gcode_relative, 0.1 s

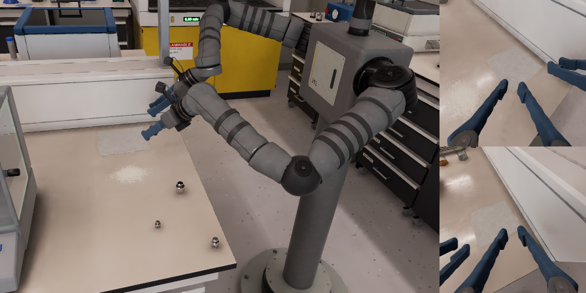R 648 -141 91, 70 -21 -69, -24 -97 5, 24. L 671 -9 75, 54 -51 -67, -69 -72 -1, 24. Camera 738 995 649, -24 -81 -53, -97 25 6

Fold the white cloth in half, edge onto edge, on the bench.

T1 G91 G1 X11.0 Y-5.3 Z-12.4 A0.4 B-0.1 C-0.4 S23.7
T2 G91 G1 X5.6 Y-5.5 Z-7.3 A-0.3 B0.0 C-0.1 S23.7
